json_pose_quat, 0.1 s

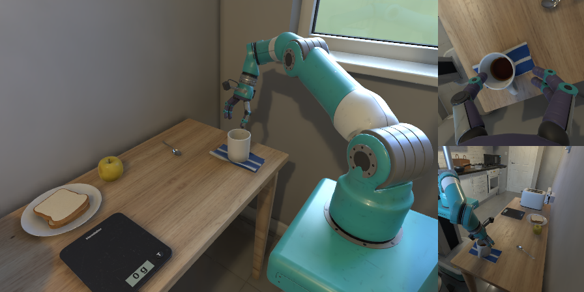R 521 -213 137, 8 41 -91, 94 -34 -7, 69, tips 0 -45 122, 10 38 119, -10 38 119. Camera 58 492 564, 51 -67 -54, -80 -60 0
{"arm": {"position": [0.521, -0.213, 0.137], "rotation": [0.151, -0.804, -0.555, -0.152], "gripper": 0.069, "thumb": [0.000, -0.045, 0.122], "index": [0.010, 0.038, 0.119], "middle": [-0.010, 0.038, 0.119]}}

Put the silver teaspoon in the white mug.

{"arm": {"position": [0.576, -0.179, 0.116], "rotation": [0.064, -0.887, -0.446, -0.102], "gripper": 0.062, "thumb": [0.000, -0.040, 0.118], "index": [0.010, 0.036, 0.116], "middle": [-0.010, 0.036, 0.116]}}
